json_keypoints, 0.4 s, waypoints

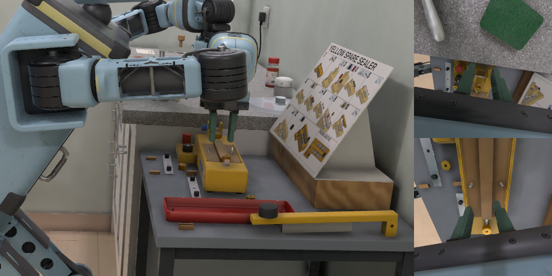R 454 -10 111, 0 0 -100, 98 20 0, 37. L 452 259 187, 0 -1 -100, 100 -1 0, 29. Base. Camera 217 -1636 536, 12 96 -25, 99 -10 9
{"right": {"points": [454.2, -9.6, 231.5, 426.4, -15.2, 111.5, 482.0, -4.0, 111.5]}, "left": {"points": [452.2, 260.3, 306.9, 477.0, 259.0, 187.0, 427.6, 259.6, 186.9]}, "base": [0.0, 0.0, 0.000]}

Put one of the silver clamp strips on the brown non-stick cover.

{"right": {"points": [409.2, -103.4, 238.0, 395.6, -120.1, 118.0, 422.6, -87.7, 117.9]}, "left": {"points": [452.0, 259.9, 307.0, 476.8, 258.7, 187.0, 427.4, 259.3, 187.0]}}
